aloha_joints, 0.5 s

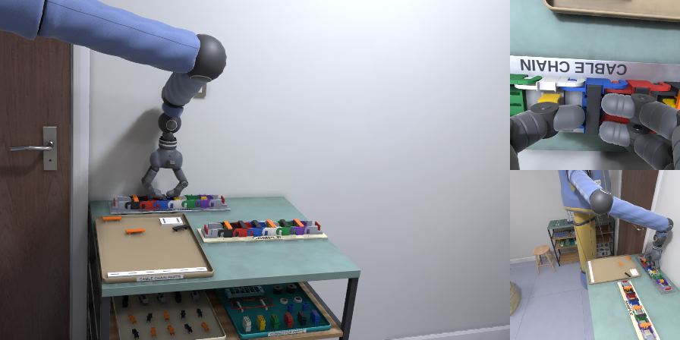R joints 77 32 -104 83 -67 -7 0, 804 -196 42, -1 3 -100, -76 65 3, 15, tips 0 -22 159, 15 15 159, -15 16 160. Torso joints 903. Base. Camera -618 -1371 717, 83 48 -29, 52 -85 10
[1.347, 0.565, -1.821, 1.447, -1.161, -0.119, 0.008, 0.10, 0.000, -0.022, 0.159, 0.015, 0.015, 0.159, -0.015, 0.016, 0.160, 0.903, 0.000, 0.000, 0.000]

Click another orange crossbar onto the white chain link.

[1.397, 0.631, -1.892, 1.596, -1.144, -0.121, -0.262, 0.16, 0.000, -0.024, 0.159, 0.015, 0.023, 0.160, -0.015, 0.022, 0.160, 0.904, 0.000, 0.000, 0.000]
